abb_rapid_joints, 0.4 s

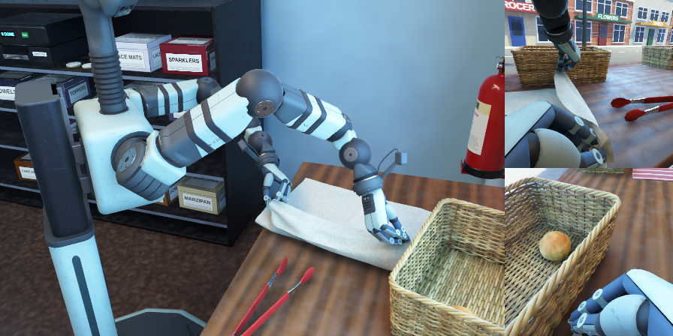R joints 134 24 10 85 63 -14 114, 539 -495 94, 63 -35 -69, -73 -57 -38, 0, tips 11 37 105, 18 42 105, 4 43 106, -11 38 102. L joints 92 11 77 96 13 -12 -35, 366 -208 66, -61 -51 -61, -59 81 -9, 0, tips 13 -37 103, 18 -47 105, 3 -45 104, -10 -42 102. Torso joints 605. Camera -61 -1083 673, 36 81 -46, 91 -42 -4
T_ROB_R: MoveAbsJ [134.3,24.2,9.9,85.3,62.7,-13.5,114.0], vmax, fine, tool0;
T_ROB_R: g_MoveTo 0.0;
T_ROB_R: Set_thumb [11.2,36.5,105.3];
T_ROB_R: Set_index [17.6,41.7,105.3];
T_ROB_R: Set_middle [3.9,42.9,106.1];
T_ROB_R: Set_ring [-10.6,38.3,102.1];
T_ROB_L: MoveAbsJ [91.5,10.9,76.9,96.0,13.4,-12.0,-35.2], vmax, fine, tool0;
T_ROB_L: g_MoveTo 0.0;
T_ROB_L: Set_thumb [12.7,-36.7,102.9];
T_ROB_L: Set_index [17.8,-46.8,105.4];
T_ROB_L: Set_middle [3.5,-45.3,104.0];
T_ROB_L: Set_ring [-10.4,-41.9,102.3];
Set_torso [604.5];

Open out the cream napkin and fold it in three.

T_ROB_R: MoveAbsJ [126.1,22.1,12.9,76.0,60.5,-15.5,117.7], vmax, fine, tool0;
T_ROB_R: Set_thumb [13.8,51.8,99.8];
T_ROB_R: Set_index [16.6,33.0,101.7];
T_ROB_R: Set_middle [3.4,37.2,103.0];
T_ROB_L: MoveAbsJ [89.1,11.1,75.4,89.9,11.3,-19.5,-38.2], vmax, fine, tool0;
T_ROB_L: g_MoveTo 0.3;
T_ROB_L: Set_thumb [13.8,-42.9,100.9];
T_ROB_L: Set_index [16.8,-41.0,102.9];
T_ROB_L: Set_middle [3.6,-44.0,103.4];
T_ROB_L: Set_ring [-10.4,-41.8,102.3];
